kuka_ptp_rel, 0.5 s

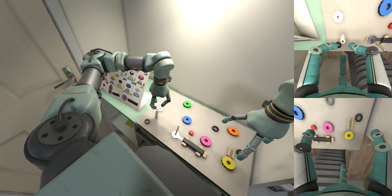R joints 104 26 -102 106 -109 98 -19, 466 -87 1033, 0 0 -100, -40 -92 0, 142, tips 0 -82 147, 71 41 147, -71 41 147. L joints 81 59 -79 123 -131 117 -32, 407 282 987, -1 0 -100, 56 -83 0, 34, tips 0 25 147, 21 -12 146, -22 -12 146. Torso joints 404. Base. Camera 85 57 1440, 50 48 -72, 69 -73 0

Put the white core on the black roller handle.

R: PTP_REL {A1 0.28, A2 0.02, A3 -0.25, A4 0.09, A5 0.28, A6 -0.23, A7 -3.36}
L: PTP_REL {A1 -0.57, A2 -0.05, A3 -0.16, A4 -0.02, A5 -0.28, A6 -0.58, A7 0.32}
L: GRIP(34.0)
